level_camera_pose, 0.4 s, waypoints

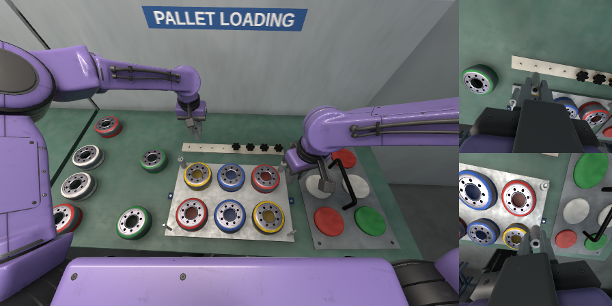R 188 472 226, 0 100 0, 95 0 30, 20. L -127 520 440, 0 100 0, 100 0 -5, 20. Base. Head 0 57. Camera 647, 0 84 54, 100 0 0
R547618306500600500595500530020 L468630360500600500600500495020 B500500500 E500500

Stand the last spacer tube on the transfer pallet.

R547618306500600500596500529009 L468629360500600500600500497009
